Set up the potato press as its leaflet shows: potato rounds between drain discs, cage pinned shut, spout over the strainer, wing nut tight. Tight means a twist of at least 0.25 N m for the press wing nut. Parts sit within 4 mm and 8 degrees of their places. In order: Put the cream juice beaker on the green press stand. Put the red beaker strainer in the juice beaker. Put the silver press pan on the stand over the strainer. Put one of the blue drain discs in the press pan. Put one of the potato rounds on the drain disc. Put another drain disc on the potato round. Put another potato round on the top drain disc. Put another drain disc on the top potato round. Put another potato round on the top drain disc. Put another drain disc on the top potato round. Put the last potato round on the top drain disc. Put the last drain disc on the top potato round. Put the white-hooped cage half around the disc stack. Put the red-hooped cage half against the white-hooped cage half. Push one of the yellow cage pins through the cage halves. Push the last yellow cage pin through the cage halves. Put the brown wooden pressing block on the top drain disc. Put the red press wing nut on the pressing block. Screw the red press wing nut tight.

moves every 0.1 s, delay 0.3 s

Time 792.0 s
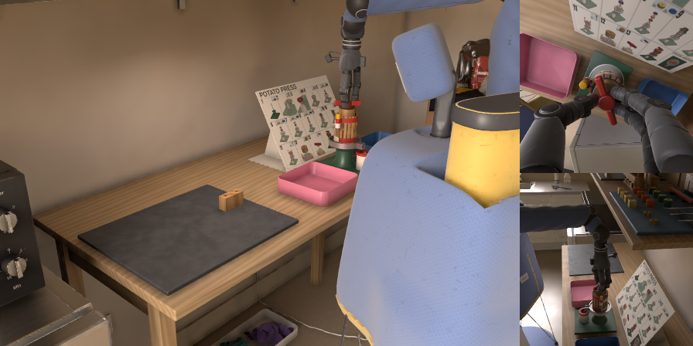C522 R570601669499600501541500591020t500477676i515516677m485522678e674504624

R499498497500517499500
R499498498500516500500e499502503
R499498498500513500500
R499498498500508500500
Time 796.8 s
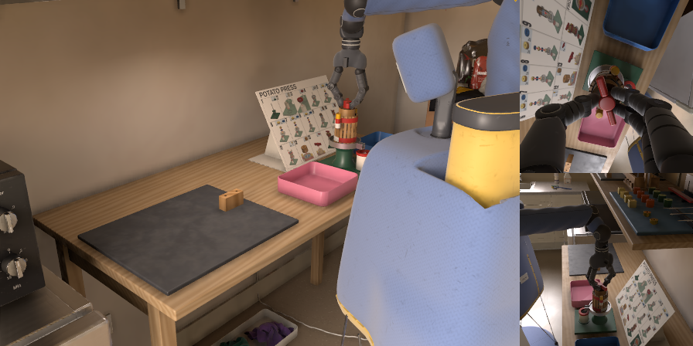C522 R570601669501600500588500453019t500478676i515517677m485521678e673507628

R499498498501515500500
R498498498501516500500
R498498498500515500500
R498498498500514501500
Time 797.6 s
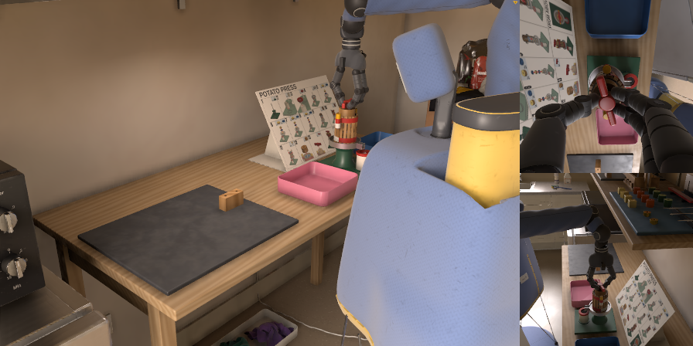C522 R570601669500600501567500426019t500478676i515516677m485521677e674509630

R498497498500504500500e500499500
R498497498500509500500e500500501
R498497498500513500500e500501501
R498497498500515500500e500498496
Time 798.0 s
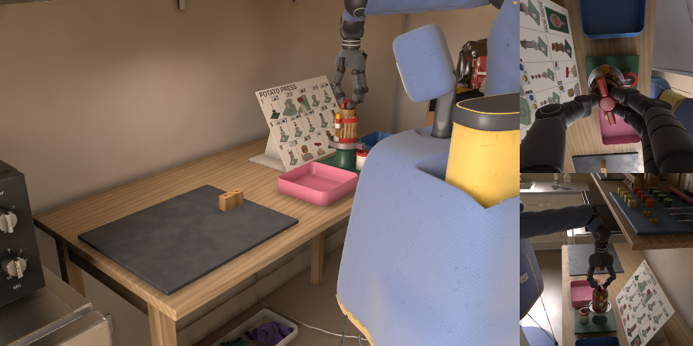C522 R570601669501600500564500423019t500477676i515516677m485521677e674510631

R498497498500515500500e499493492
R498497499500515500500e499495495
R498498499501514500500e501500500
R498498499501512500500e502503503
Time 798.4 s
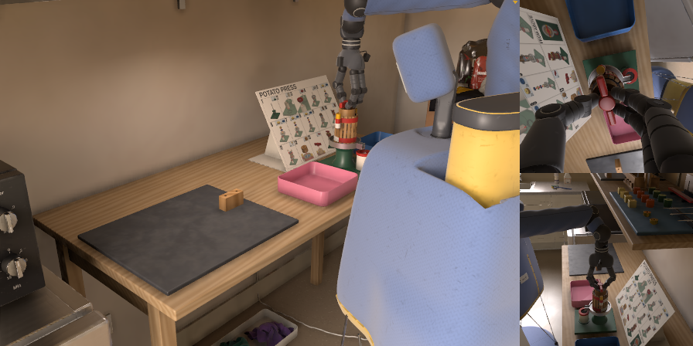C522 R570601669501600500549500413019t500477676i515516677m485521677e674509630

R498498499500507500500e501503503
Re501502502
hold
hold
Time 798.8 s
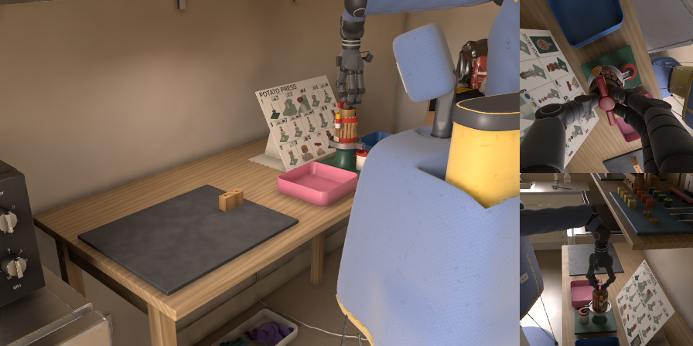C522 R570601669501600500532500405019t500477676i515516677m485521677e673508629

R498497499500505500500
R498497499500509500500
R498498499501513501500
R499498499501515501500
R499498499500516500500m500493498
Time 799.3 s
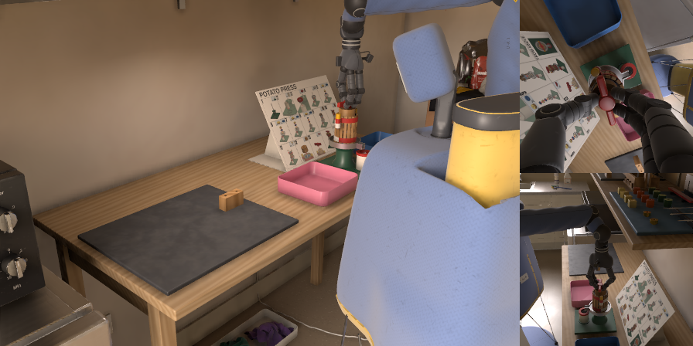C522 R570601669501600500529499404019t500477676i515516677m485521677e673508629

R498498499500515500500t500506498
R498498499500514500500e500501502
R498498499500511500500
R498498499500507500500
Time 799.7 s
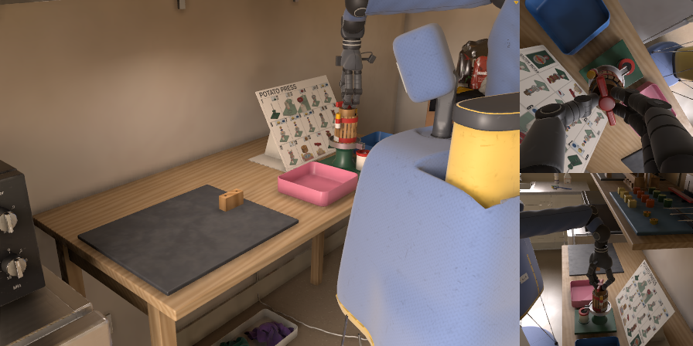C522 R570601669500600500509500400019t500477676i515516677m485521677e674510631

hold
hold
R498497500501504500500
R498497500501509500500e499497496
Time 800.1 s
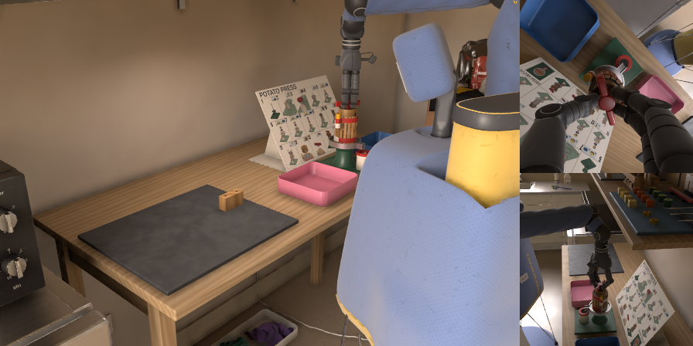C522 R570601669500600500494500400019t500477676i515516677m485521677e674510631

R499498500500513500500e498492490
R499497499500515500500e499494493
R499497500501516500500e501500500
R499498500501516500500e502504504
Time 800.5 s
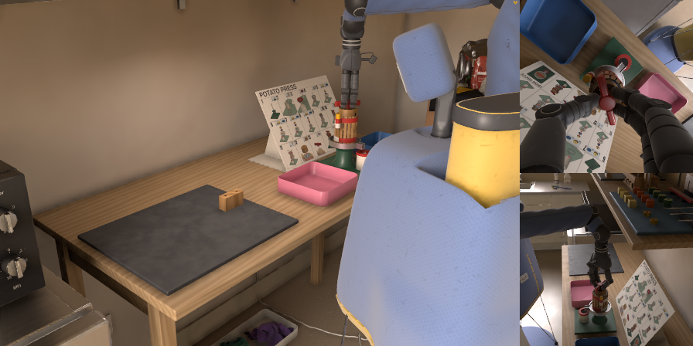C522 R570601669500600500488500401019t500478676i515517677m485521678e674509630

R499498500500514500500e502504504
R498498500500512500500
hold
hold
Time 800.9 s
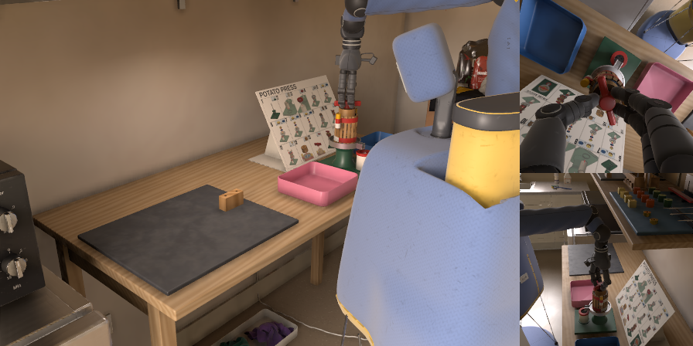C522 R570601669501600500467500406019t500478676i515516677m485521678e674508629

hold
R498498500501505500500
R499498500501510500500
R499498500500513500500
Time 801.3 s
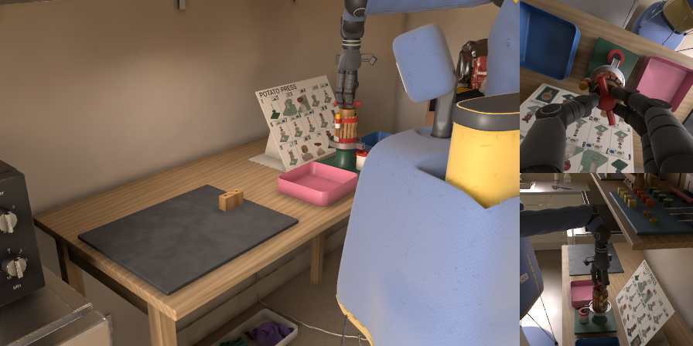C522 R570601669501600499457500410019t500478676i515516677m485521678e674509630

R498498499500515500500
R499498499501516500500
R499498499501516500500e503503502
R499498499500514500500e502501501
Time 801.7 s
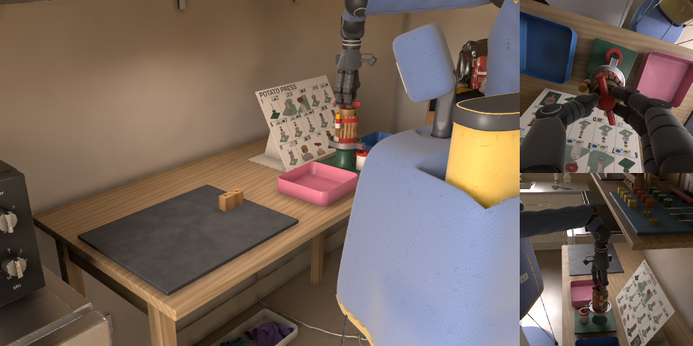C522 R570601669501600499447500415019t500478676i515516677m485521678e674509630

R499498500500511500500e500497496
R499498500500507500500e500496496
hold
hold
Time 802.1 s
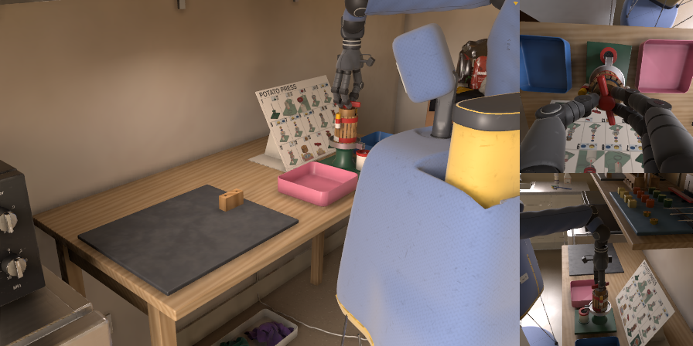C522 R570601669500600500430500429019t500478676i515516677m485520677e675510631

hold
R499497499501504500500
R499497499501509500500
R499497499500513500500
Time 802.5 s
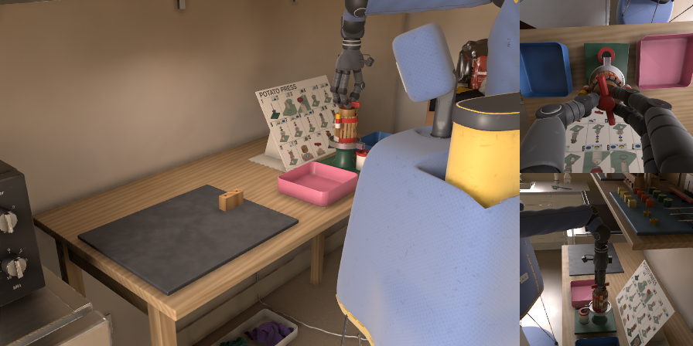C522 R570601669500600499426500433019t500478676i515516677m485520677e674509630

R500497500500515500500
R500497500500516500500
R500497500501516500500e502502501
R500497500501514500500e500496494
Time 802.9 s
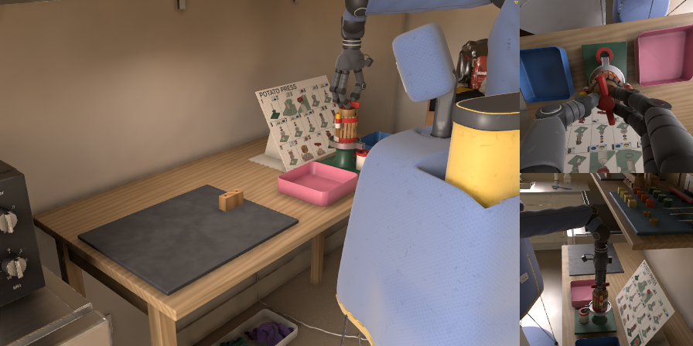C522 R570601669500600499419500441019t500477676i515516677m485520677e675510631

R500497499500512500500e499491489
R500497499500507500500e499493492
Re500497497
R500498500
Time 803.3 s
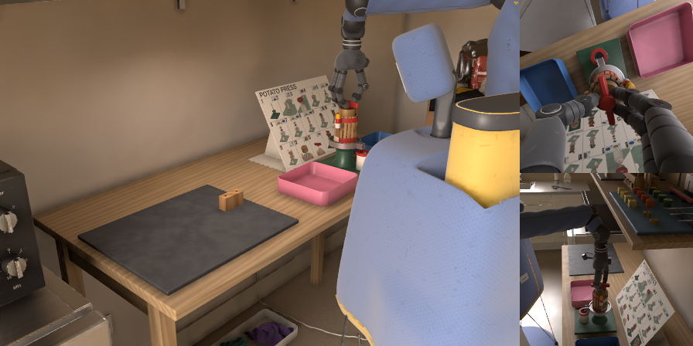C522 R570601669500600500409500460019t500478676i515516677m485521678e675510630

hold
hold
R500498500501505500500m500494498
R500498500501510500500
R500498500500513500500
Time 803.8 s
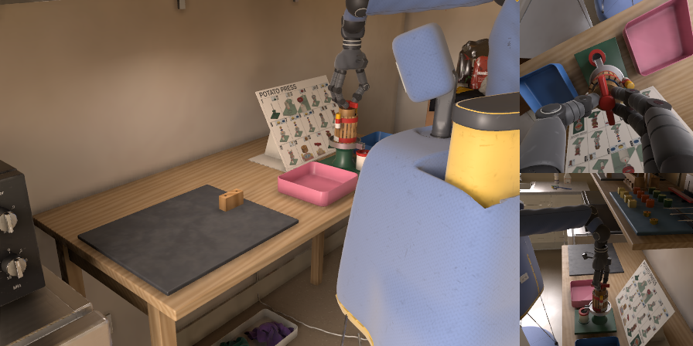C522 R570601668500600499406500465019t500478676i515516677m485520677e675508628

R500498500500515500500
R500498500500516500500
R500498499500516500500e500502502
R500498499500514500500
